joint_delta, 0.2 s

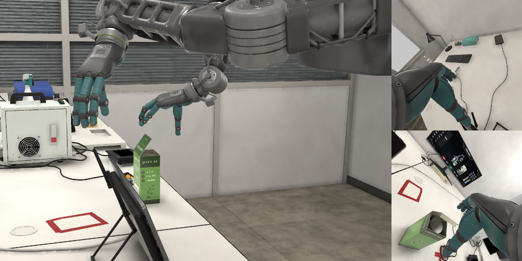R joints -10 116 -61 132 -32 -58 132, 299 -545 238, 21 -37 -91, 94 -17 29, 96, tips 15 -12 123, 21 106 124, 4 106 125, -13 107 122. L joints 76 0 -78 70 40 -115 115, 586 -15 375, 0 0 -100, -55 -84 0, 96, tips 15 12 123, 21 -106 124, 4 -106 125, -13 -107 122. Torso joints 487. Base. Camera 740 995 548, -33 -92 -20, -94 34 2

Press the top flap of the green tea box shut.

R480450491438419532493500 B500500500
